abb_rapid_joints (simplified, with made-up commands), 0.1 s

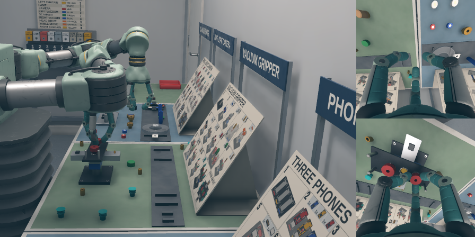R joints 93 4 -85 111 -123 115 169, 356 66 111, 0 0 -100, 16 99 0, 20, tips 0 -18 147, 16 10 147, -15 8 147. L joints 89 57 -72 105 -137 135 115, 467 325 149, 0 0 -100, -44 90 0, 35, tips 0 25 147, 23 -13 146, -22 -13 146. Torso joints 329. Base. Camera 504 -1087 523, 8 96 -28, 100 -7 4
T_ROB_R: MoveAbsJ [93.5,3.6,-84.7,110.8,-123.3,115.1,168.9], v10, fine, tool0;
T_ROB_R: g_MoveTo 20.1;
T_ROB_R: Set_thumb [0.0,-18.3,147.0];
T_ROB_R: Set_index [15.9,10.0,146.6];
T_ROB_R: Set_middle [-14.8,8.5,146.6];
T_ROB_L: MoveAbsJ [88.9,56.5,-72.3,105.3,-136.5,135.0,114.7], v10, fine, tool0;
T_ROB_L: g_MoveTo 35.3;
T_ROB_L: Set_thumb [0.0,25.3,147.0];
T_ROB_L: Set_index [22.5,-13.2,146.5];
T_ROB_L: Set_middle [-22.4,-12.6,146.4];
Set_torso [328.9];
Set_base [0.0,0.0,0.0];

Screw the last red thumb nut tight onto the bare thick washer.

T_ROB_R: MoveAbsJ [93.5,3.6,-84.7,110.8,-123.2,115.1,168.8], v10, fine, tool0;
T_ROB_R: g_MoveTo 18.2;
T_ROB_R: Set_thumb [0.0,-19.3,147.0];
T_ROB_R: Set_index [16.9,10.0,146.6];
T_ROB_R: Set_middle [-15.8,8.5,146.6];
T_ROB_L: g_MoveTo 36.0;
T_ROB_L: Set_thumb [0.0,25.5,147.0];
T_ROB_L: Set_index [22.8,-13.4,146.6];
T_ROB_L: Set_middle [-22.7,-12.6,146.5];
Set_base [0.2,0.0,0.0];
